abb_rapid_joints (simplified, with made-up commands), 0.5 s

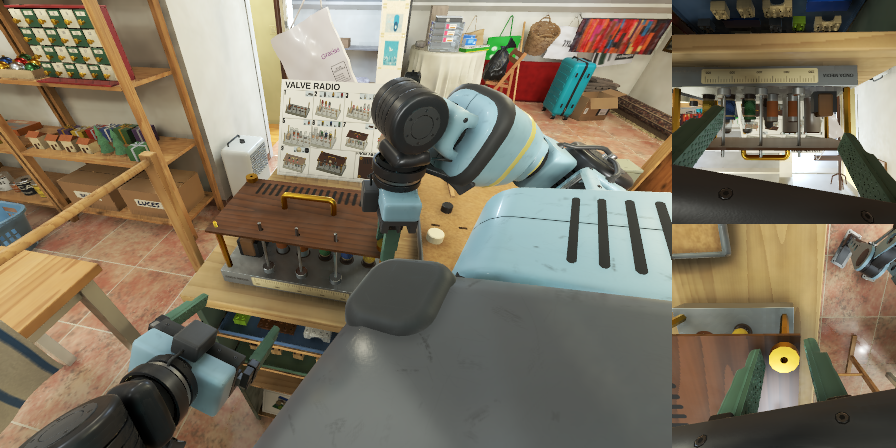R joints 9 80 40 142 101 -110 13, 285 -388 1006, 1 0 -100, -58 81 -1, 39. L joints 107 15 -98 117 -156 40 -130, 411 -170 954, 33 -83 -45, 94 26 20, 110. Torso joints 411. Base. Head -55 40. Camera 160 -70 1326, 44 -63 -64, -82 -57 0
T_ROB_R: MoveAbsJ [8.8,79.9,39.6,141.7,100.8,-110.5,12.9], v10, fine, tool0;
T_ROB_R: g_MoveTo 38.8;
T_ROB_L: MoveAbsJ [106.6,14.5,-98.2,116.8,-156.3,40.0,-129.9], v10, fine, tool0;
T_ROB_L: g_MoveTo 110.0;
Set_torso [410.5];
Set_base [0.0,0.0,0.0];
Set_head [-55.0,39.9];

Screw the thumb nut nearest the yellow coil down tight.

T_ROB_R: MoveAbsJ [10.5,79.4,38.1,141.4,100.9,-111.0,-22.7], v20, fine, tool0;
Set_base [0.1,0.0,0.0];
Set_head [-54.9,39.9];
